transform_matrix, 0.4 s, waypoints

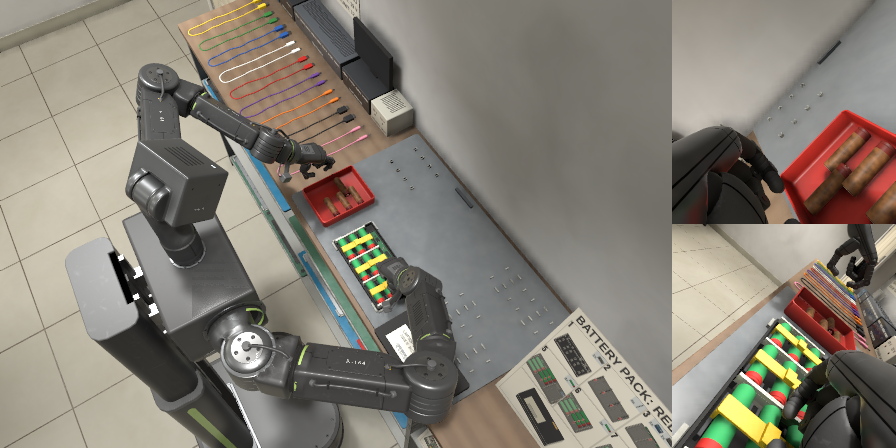R 432 -69 42, -4 10 -99, 2 100 10, 9, tips 14 24 90, 14 55 92, 6 37 61, -8 34 53, -18 33 48. L 430 271 102, 10 -1 -99, -99 10 -10, 13, tips 14 -21 90, 14 -57 92, 5 -36 62, -9 -34 55, -18 -32 50. Base. Camera 103 -617 1370, 19 49 -85, 88 -47 -7
right matrix: -0.999 0.016 -0.039 0.432 0.012 0.995 0.096 -0.069 0.040 0.096 -0.995 0.042; gripper: 0.009; thumb: 0.014 0.024 0.090; index: 0.014 0.055 0.092; middle: 0.006 0.037 0.061; ring: -0.008 0.034 0.053; little: -0.018 0.033 0.048
left matrix: -0.096 -0.990 0.103 0.430 -0.995 0.096 -0.012 0.271 0.002 -0.104 -0.995 0.102; gripper: 0.013; thumb: 0.014 -0.021 0.090; index: 0.014 -0.057 0.092; middle: 0.005 -0.036 0.062; ring: -0.009 -0.034 0.055; little: -0.018 -0.032 0.050
base: 0.000 0.000 0.000

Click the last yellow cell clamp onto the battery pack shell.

right matrix: -1.000 0.024 -0.002 0.432 0.024 0.999 0.039 -0.069 0.002 0.039 -0.999 0.042; gripper: 0.002; thumb: 0.014 0.029 0.090; index: 0.015 0.048 0.091; middle: 0.006 0.036 0.063; ring: -0.008 0.033 0.055; little: -0.018 0.033 0.050
left matrix: -0.095 -0.990 0.100 0.430 -0.995 0.095 -0.010 0.271 0.000 -0.101 -0.995 0.101; gripper: 0.012; thumb: 0.015 -0.023 0.090; index: 0.014 -0.056 0.091
